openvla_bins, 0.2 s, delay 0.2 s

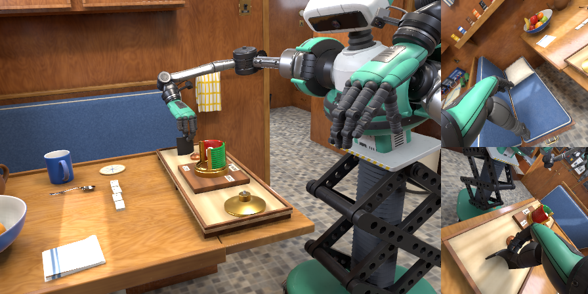R -115 -38 1311, 5 95 32, 68 20 -70, 1, tips 15 37 125, 24 53 125, 6 54 126, -10 40 66, -22 39 60. L 231 -23 565, 5 95 32, 94 -16 31, 96, tips 15 12 123, 21 -106 124, 4 -106 125, -13 -107 122, -28 -104 102. Base. Camera 471, -5 -95 -32

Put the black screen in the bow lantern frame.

127 113 122 128 128 128 0 128 132 127 127 127 128 127 125 127 128 128 127 128 128 127 128 128 128 128 128 128 255 128 128 128 128 128 128 128 128 128 128 128 128 128 128 128 128 128 128
